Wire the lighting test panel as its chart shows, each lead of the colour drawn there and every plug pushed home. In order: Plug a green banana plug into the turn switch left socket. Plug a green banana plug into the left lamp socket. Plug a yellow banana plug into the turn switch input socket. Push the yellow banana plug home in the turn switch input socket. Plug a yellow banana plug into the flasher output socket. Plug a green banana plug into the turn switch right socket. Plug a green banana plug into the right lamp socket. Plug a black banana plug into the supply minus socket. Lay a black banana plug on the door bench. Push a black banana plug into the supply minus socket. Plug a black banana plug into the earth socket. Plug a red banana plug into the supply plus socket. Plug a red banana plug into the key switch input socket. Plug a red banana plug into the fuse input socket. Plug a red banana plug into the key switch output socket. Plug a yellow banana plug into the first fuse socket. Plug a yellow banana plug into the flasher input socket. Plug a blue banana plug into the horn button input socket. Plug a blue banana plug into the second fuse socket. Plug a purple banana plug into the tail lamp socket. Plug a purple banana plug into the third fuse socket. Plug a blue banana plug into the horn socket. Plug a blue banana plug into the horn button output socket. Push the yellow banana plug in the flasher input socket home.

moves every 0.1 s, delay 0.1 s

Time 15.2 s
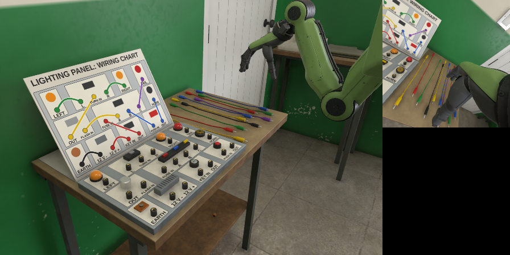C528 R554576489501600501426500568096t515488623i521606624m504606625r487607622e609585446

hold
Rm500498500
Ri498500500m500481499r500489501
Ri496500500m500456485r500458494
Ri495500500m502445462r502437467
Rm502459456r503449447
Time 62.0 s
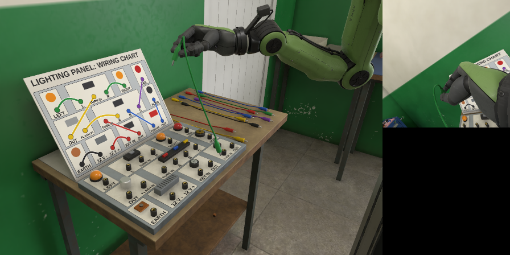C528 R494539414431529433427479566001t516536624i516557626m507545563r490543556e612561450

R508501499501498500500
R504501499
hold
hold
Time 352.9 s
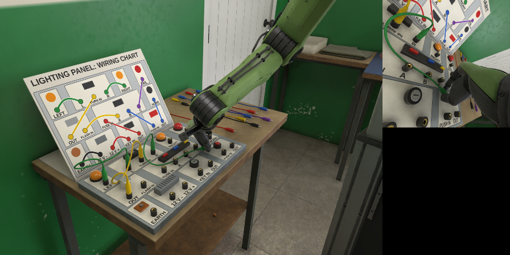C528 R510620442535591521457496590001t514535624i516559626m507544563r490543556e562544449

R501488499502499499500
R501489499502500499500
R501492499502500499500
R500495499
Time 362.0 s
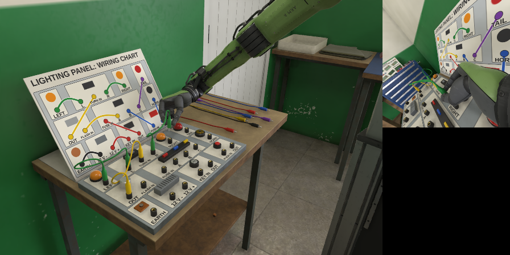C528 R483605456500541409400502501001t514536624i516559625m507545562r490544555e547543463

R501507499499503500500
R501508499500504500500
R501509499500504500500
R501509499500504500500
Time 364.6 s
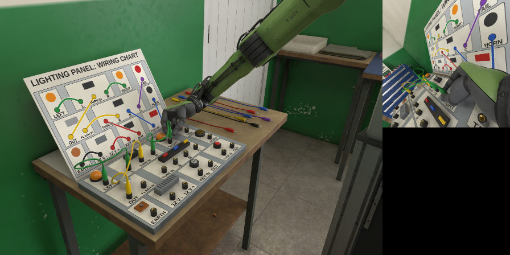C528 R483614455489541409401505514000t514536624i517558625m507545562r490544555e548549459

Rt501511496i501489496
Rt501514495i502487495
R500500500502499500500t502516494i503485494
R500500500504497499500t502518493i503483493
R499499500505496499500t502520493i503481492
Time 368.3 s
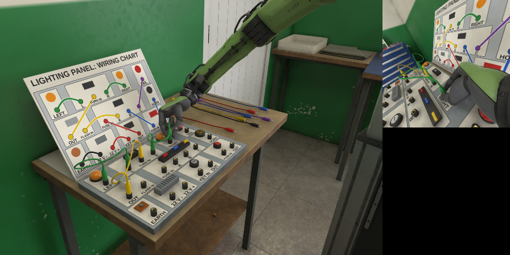C528 R483616455503565424400505500000t516537624i517557625m507545563r490544555e550537469

R501507500
R501507500501502499500
R501507500
hold
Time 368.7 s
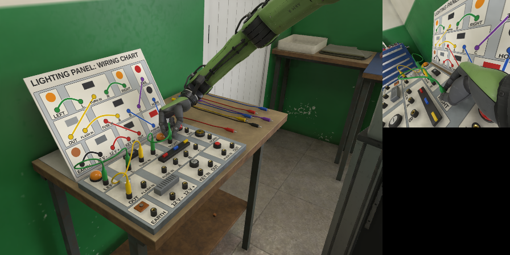C528 R483616455502565424400505502000t517537624i517557625m507545563r490544555e550537469

hold
R501505500501500500500
R501504500
R501502500501499499500
R501500499501498499500
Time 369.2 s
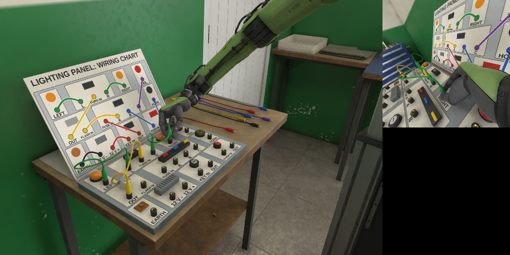C528 R483616455502565424400505501000t517537624i517557625m507545563r490544555e550537469

R500499499
R500498500500499500500
hold
Rt502523490i503478490m500500499
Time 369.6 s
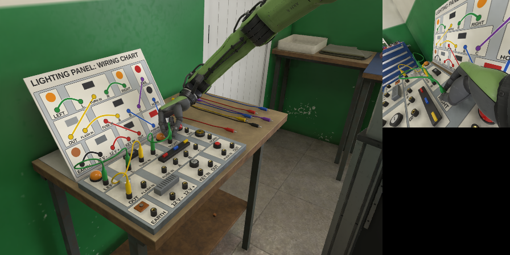C528 R483616455504565424400505499000t516537624i517558625m507545563r490544555e550536470

Rt502521492i503480492
Rt501512496i500488496
Rt502514495i500486494
Rt501512496i500488495
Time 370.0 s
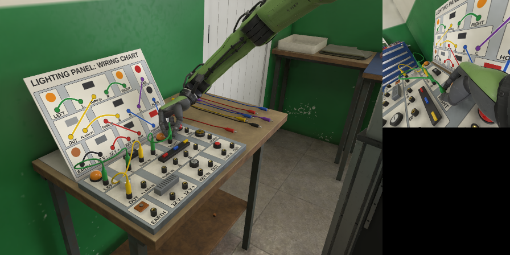C528 R483616455504565424400505499000t516537624i518558626m507545562r490544555e550536470

Rt501504499i502495499
R501500500t501499500i501500500
Rt501498500i501502500
Rt500497500i501503500
Rt500496500i501503500
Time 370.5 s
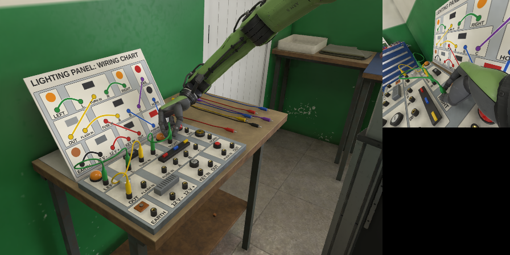C528 R483616455504565424400505499003t516535624i518560626m507545562r490544555e550536470

Rt499495500i499505500m500499505r500498504
Ri498503500m500498507r500499505
Rt500497500m500499508r500499505
Ri498500500m499500506r500499506
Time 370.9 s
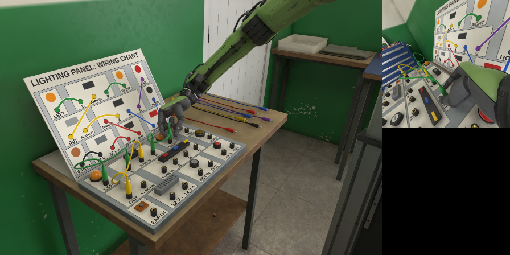C528 R483616455505565424400505499009t515530624i517565626m507544566r490542558e550536470

Rt500499500m499500505
Rm500500502r500499504
Rm500500502r500499502
hold
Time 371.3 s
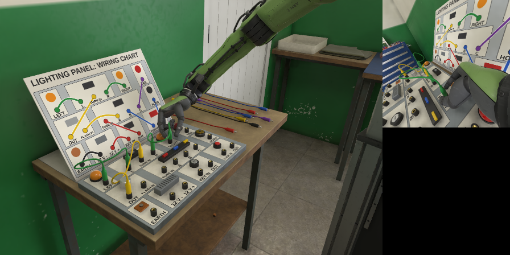C528 R483616455505565424400505499011t515529624i515565626m506543573r490540565e550536470

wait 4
R500499499
hold
hold
hold
R500498502
R499496504501499500500
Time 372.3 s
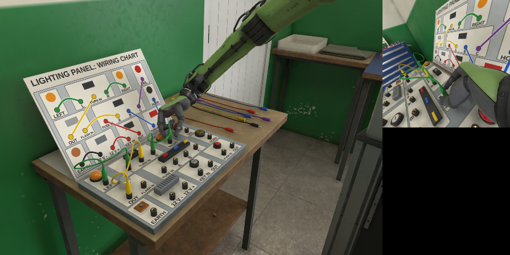C528 R483616455505565424400505499011t515529624i515565626m506543574r490540566e550536470

R499492507502498500500
R499488509502496499500
R500481511503493499500
R503476508502489499500
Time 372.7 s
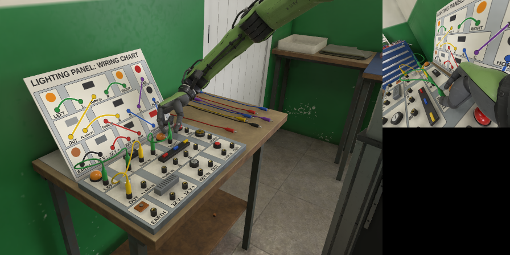C528 R482613458507567426400506496011t515529624i515565626m506543574r490540566e548533471

R510478500501486498500
R517482491499484498500
R519487488498485498500
R517491489498488498500
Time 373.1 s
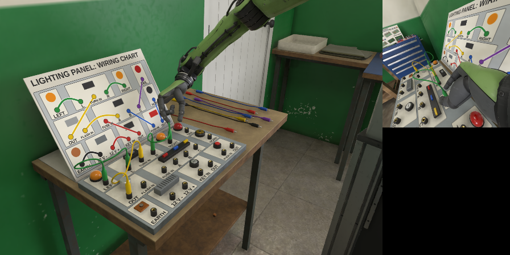C528 R487604458523567430403508476011t515529624i515565626m506544574r490540566e545525474

R512494491498492499500
R507496494498495499500
R504498497
hold
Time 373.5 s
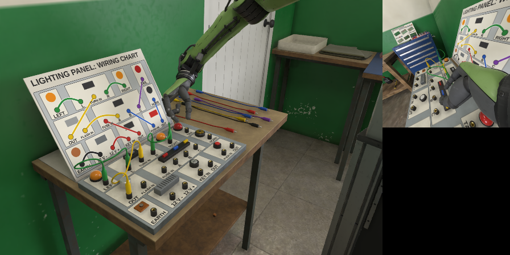C528 R493601454533565432407509464011t515529624i515565626m506543574r490540566e544521475

hold
hold
R500497500
R500491500e500491500
R500483500e499483500
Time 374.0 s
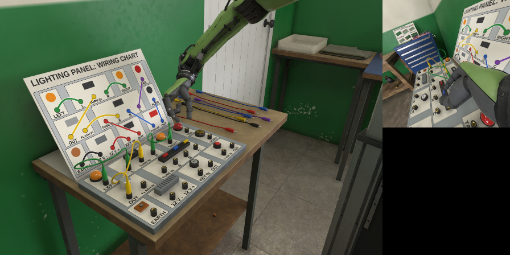C528 R493601454534565432407510463011t515529624i515565626m506544574r490540566e544521475

R500476499e499478500
R501473499e499476500
R501475499e499477500
R501481500e501478500
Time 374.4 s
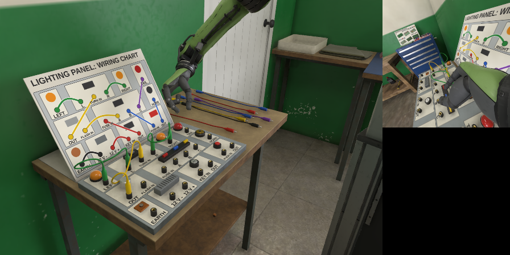C528 R493592454534564432408509463011t515529624i515565626m506544574r490540566e543512475

R501489500
hold
hold
hold
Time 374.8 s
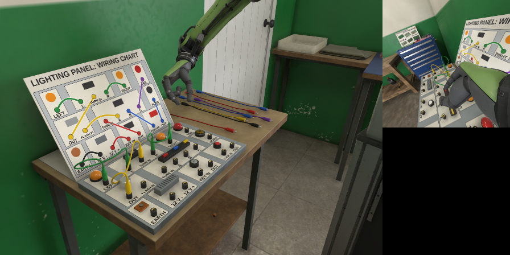C528 R494586454534565432408510463011t515529624i515565626m506544574r490540566e544507475

hold
R500499499
B500500497
B500500488
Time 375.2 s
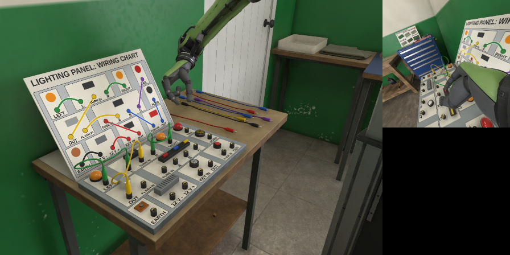C528 R493586454534565432408510463011t515529624i515565626m506544574r490540566e544507475

B500500474
R501500501 B500500461
R502500502 B500500450
B500500441
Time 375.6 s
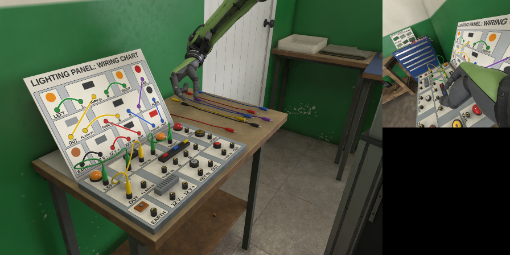C528 R500587465528565429405510471011t515529624i515565626m506544574r490540566e550507479

B500500433
R501499500 B500500427
B500500423
B500500422
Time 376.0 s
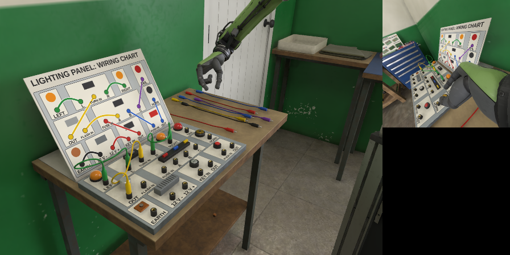C528 R520587487513565425401510491011t515529624i515565626m506544574r490540566e570507491

B500500423
B500500426
B500500431
B500500439
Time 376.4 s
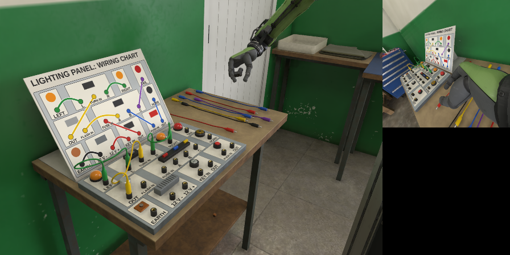C528 R546587507496565424401510514011t515529624i515565626m506544574r490540566e597507499

B500500448
R499500499 B500500459
B500500471
B500500484
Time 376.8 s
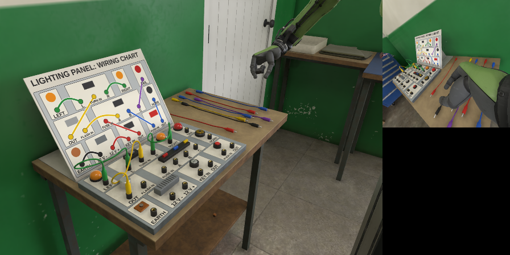C528 R565587516485565425404509528011t515528624i515565626m506543574r490540566e616507501

R498499499
hold
hold
hold
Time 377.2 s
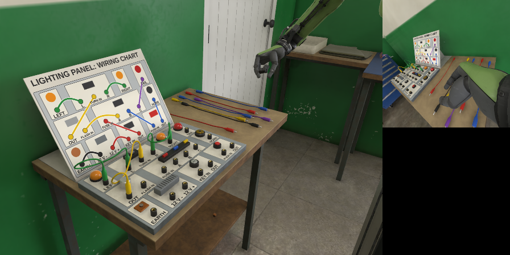C528 R567586516483565425405509530011t515529624i515565626m506544574r490540566e619507501

hold
R498501501502500500500
R494503504505500500500
R487506508509500499500
R481509511513501498500
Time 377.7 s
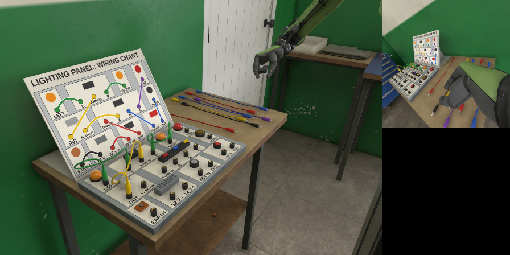C528 R566587517484567428405509530011t515529624i515565626m506544574r490540566e619507501

R477512514516502498500
R475513516518502498500
R475513516519502499500
R476513515519503499500
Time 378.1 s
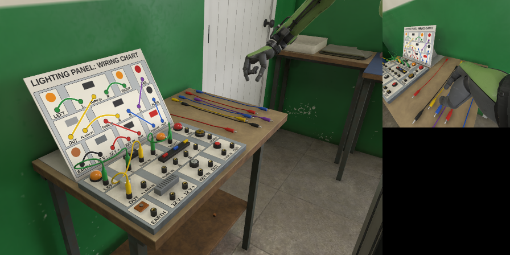C528 R557593523485582444406505533011t515528624i515565626m506544574r490540566e616504502

R476513515519505498500
R478513514519506498500
R480513512518507499500
R483513511516508499500
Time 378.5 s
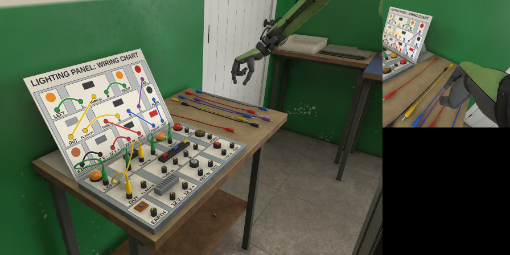C528 R547599531484594470408497539011t515528624i515565626m506544574r490540566e613504503

R485512510515510499500
R487512508514511498500
R488511506513512498500
R489510505512513498500
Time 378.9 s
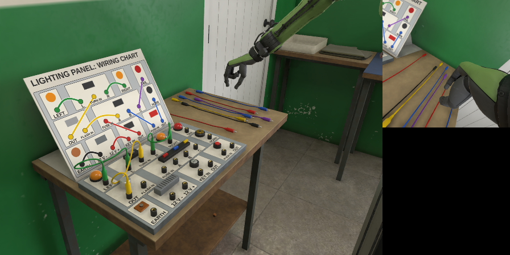C528 R540605536484598494414489550011t515528624i515565626m506544574r490540566e614509501

R490509505512514497500
R492509504511514496500
R493508504509515496500
R493506504508516495500
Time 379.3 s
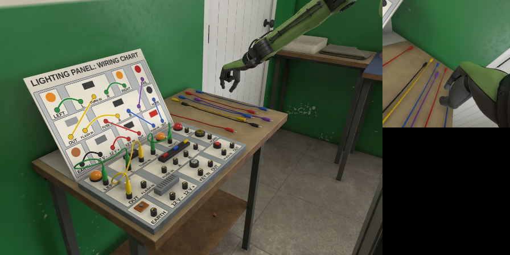C528 R536609540489599513425483564011t515528624i515565626m506544574r490540566e614518497

R493504503507517494500
R494503502506517493500
R495501501504518493500
R496500500503517492500
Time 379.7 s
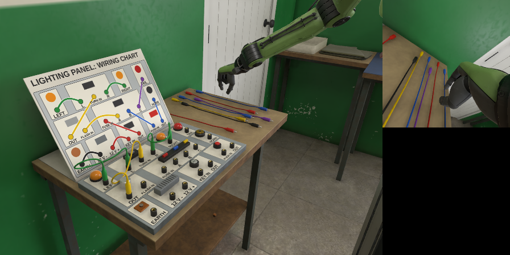C528 R534612542502597524441482579011t515528624i515565626m506544574r490540566e610528491

R497499499502515493500
R499498499501513494500
R500498499500510495500
R500499498500506496500
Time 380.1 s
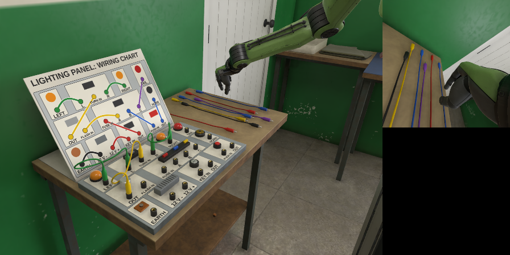C528 R534612542518595524459485590011t515528624i515565626m506544574r490540566e602535487

R500499498500503498500
hold
hold
hold
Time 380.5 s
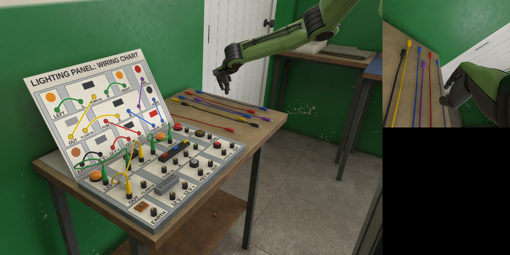C528 R534611542523595523464487592011t515528624i515565626m506544574r490540566e600536486

hold
hold
R500500500
R500500501
hold
R500500500
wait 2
R500500499500502499500
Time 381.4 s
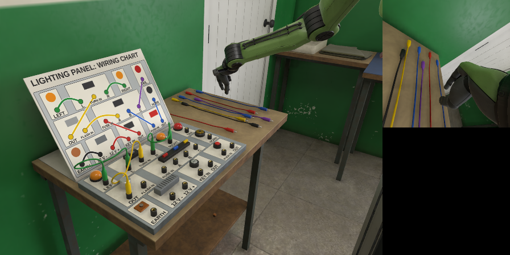C528 R534612542522595523463486592011t515528624i515565626m506544574r490540566e600536486

R500499499500505498500
R500499498499508496500
R499498496498511494500
R499497494497514492500
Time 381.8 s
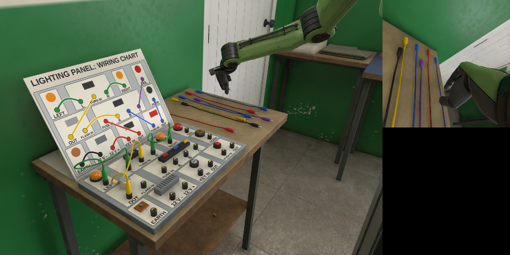C528 R534611542528594520471489595011t515528624i515565626m506544574r490540566e597537485

R500494493496515491500
R501493493495516490500
R502492492494516491500
R503490491494516491500
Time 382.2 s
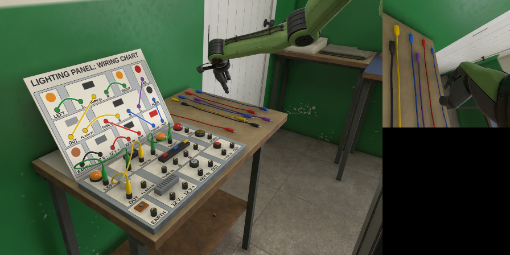C528 R535609538543590505493498600011t515528624i515565626m506544574r490540566e585539481

R504490489493515491500
R505490487493515491500
R507490486492515490500
R508490485492515490500
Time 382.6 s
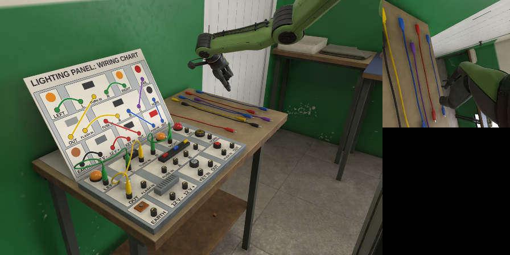C528 R538606533554583485516507598011t515528624i515565626m506544574r490540566e573537479

R509490484492515491500
R511491482492515490500
R514493480492514490500
R516497477492514489500
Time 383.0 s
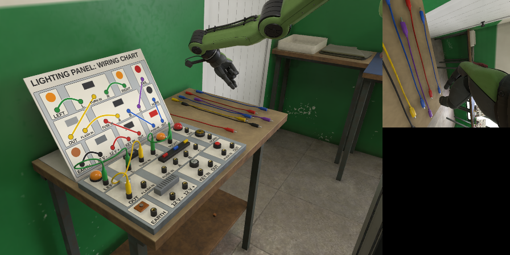C528 R543602525559572463539515591011t515528624i515565626m506544574r490540566e563533477

R518501473492514489500
R520508467494513488500
R522516463497510488500
R521521464499507489500
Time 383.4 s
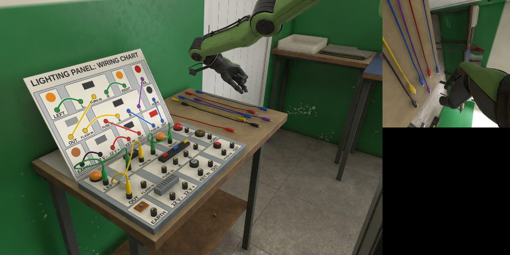C528 R551603512560557445558515580011t515528624i515565626m506544574r490540566e556530475

R518523468501504492500
R514521474502502494500
R510517480502501496500
R506511487
